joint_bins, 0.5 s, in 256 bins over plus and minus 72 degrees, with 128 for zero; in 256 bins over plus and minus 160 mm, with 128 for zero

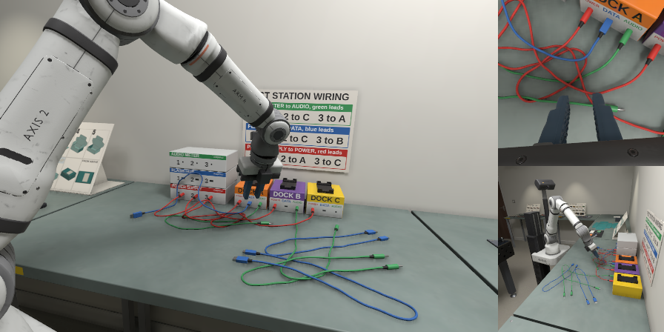R joints 25 24 99 33 52 -91, 611 -148 99, 32 33 -89, 72 -69 0, 25. Torso joints 400. Base. Camera -42 -416 324, 90 39 -20, 40 -92 4

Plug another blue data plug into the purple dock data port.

143 130 126 117 158 69 57 128 128 128 128
